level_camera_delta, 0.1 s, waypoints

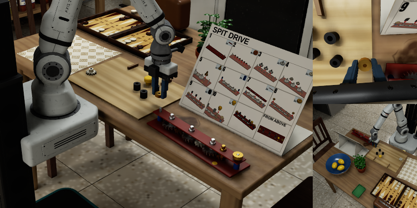R 39 866 1561, -1 100 -1, 74 0 -67, 29. Base. Camera 920, 2 50 86, 100 -3 0

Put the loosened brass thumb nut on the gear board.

R499516517500533499490 B500500500
